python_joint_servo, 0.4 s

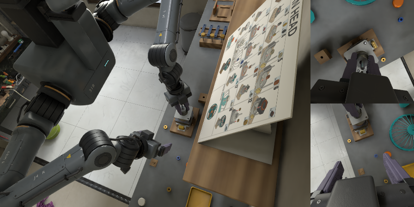R joints 131 64 -120 127 -54 25 81, 412 -186 215, 9 49 -87, 98 -17 0, 94. L joints 114 16 -111 111 -61 6 145, 448 1 133, 18 -15 -97, -65 -76 -1, 26. Torso joints 457. Base. Camera 631 -364 907, -34 40 -85, 91 35 -20
right.servo_j([2.280, 1.114, -2.092, 2.225, -0.951, 0.441, 1.421])
right.gripper.move(0.094)
left.servo_j([1.998, 0.281, -1.929, 1.944, -1.070, 0.102, 2.533])
left.gripper.move(0.026)
torso.move(0.457)
base.move(0.000, 0.000, 0.000)

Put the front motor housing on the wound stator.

right.servo_j([2.280, 1.114, -2.092, 2.224, -0.951, 0.442, 1.421])
left.servo_j([1.990, 0.278, -1.933, 1.941, -1.069, 0.092, 2.533])
left.gripper.move(0.000)
